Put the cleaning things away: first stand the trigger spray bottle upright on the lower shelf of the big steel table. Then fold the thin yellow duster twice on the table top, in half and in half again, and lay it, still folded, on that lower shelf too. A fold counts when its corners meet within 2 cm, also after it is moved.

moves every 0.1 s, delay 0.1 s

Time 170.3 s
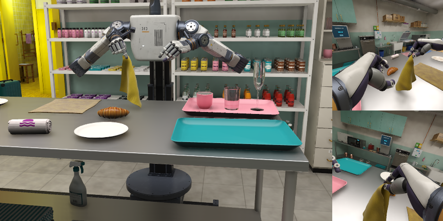C514 R453531659540578452486453413000t514539625i517551625m507545563r490543556l478541551e377551739 L498533664426567496533542584026t515482624i515424625m507457574r490459566l478461559e603546730

hold
hold
hold
hold
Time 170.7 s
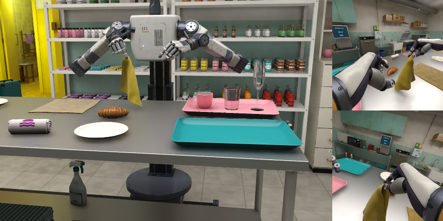C514 R453531659540578452486453413000t514539625i517551625m507545563r490543556l478541551e377551739 L498533664426567496533542584026t515482624i515424625m507457574r490459566l478461559e603546730

hold
hold
hold
hold
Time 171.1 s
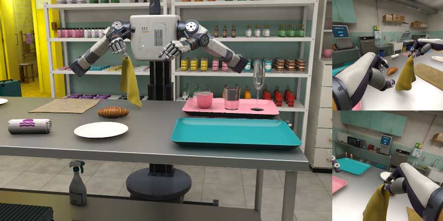C514 R453531659540578452486453413000t514539625i517551625m507545563r490543556l478541551e377551739 L498533664426567496533542584026t515482624i515424625m507457574r490459566l478461559e603546730

hold
hold
hold
hold
hold
